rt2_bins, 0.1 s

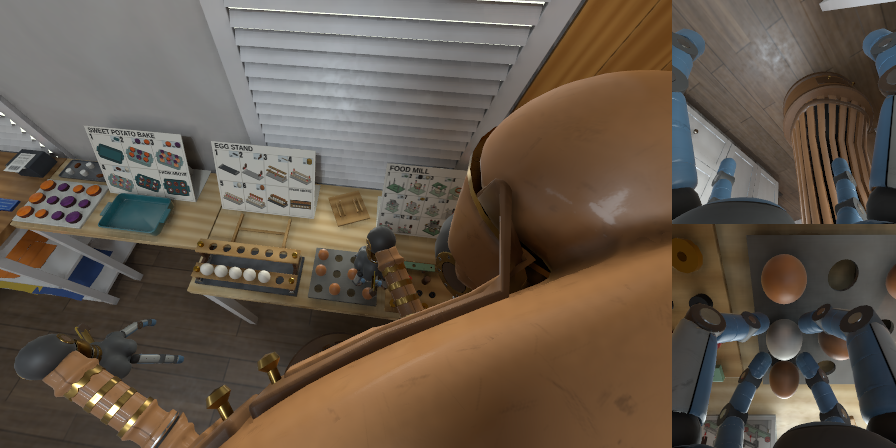R 288 -326 51, 0 0 -100, 100 6 0, 51, tips 0 -35 179, 35 0 179, 0 35 179, -35 0 179. L 435 417 131, 0 0 -100, 86 -50 0, 195, tips 0 110 179, 110 0 179, 0 -110 179, -110 0 179. Base. Camera 88 -37 990, 42 -28 -86, -56 -83 0

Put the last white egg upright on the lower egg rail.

0 127 128 127 128 128 128 189 128 128 128 128 128 128 128 128 128 128 128 128 128 128 128 128 128 128 0 128 128 128 128 128 128 128 128 128 128 128 128 128 128 128
